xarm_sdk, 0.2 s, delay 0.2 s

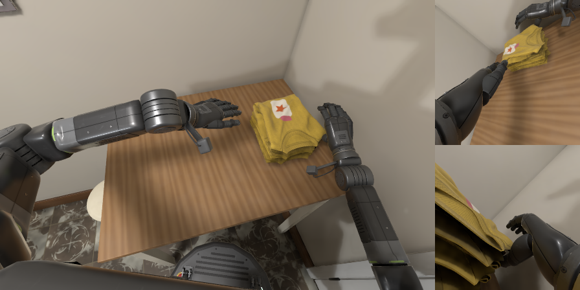R 582 -295 82, 87 2 -49, 48 21 85, 77, tips 15 1 125, 21 92 125, 4 94 125, -12 91 122, -28 93 108. L 439 65 139, 16 -2 -99, -75 64 -13, 30, tips 55 -104 74, 27 -144 97, 5 -153 102, -18 -145 97, -40 -122 85. Base. Camera 89 9 583, 57 7 -82, 12 -99 -1
right.set_servo_cartesian([582.0, -295.0, 82.4, 119.9, 10.2, 97.2])
right.set_gripper_position(686)
right.move_thumb(15.4, 0.9, 124.5)
right.move_index(20.9, 92.5, 125.1)
right.move_middle(4.2, 94.2, 125.2)
right.move_ring(-12.2, 91.2, 121.5)
right.move_little(-27.7, 93.5, 107.6)
left.set_servo_cartesian([438.6, 65.2, 138.6, -172.3, 5.1, -129.8])
left.set_gripper_position(263)
left.move_thumb(55.4, -103.7, 74.1)
left.move_index(27.1, -143.5, 97.0)
left.move_middle(4.8, -153.4, 102.1)
left.move_ring(-17.6, -144.8, 97.3)
left.move_little(-40.1, -122.5, 84.8)
base.move(0.0, 0.0, 0.0)

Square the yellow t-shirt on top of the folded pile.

right.set_servo_cartesian([579.8, -291.2, 91.9, 119.8, 10.2, 97.3])
right.set_gripper_position(640)
right.move_thumb(15.4, 5.0, 124.9)
right.move_index(20.9, 88.5, 125.3)
right.move_middle(4.2, 92.6, 125.2)
right.move_ring(-12.4, 87.5, 121.6)
right.move_little(-27.7, 89.3, 109.0)
left.set_gripper_position(267)
left.move_thumb(55.9, -103.6, 74.0)
left.move_index(27.2, -143.5, 97.1)
left.move_middle(4.9, -153.5, 101.9)
left.move_ring(-17.8, -144.8, 97.4)
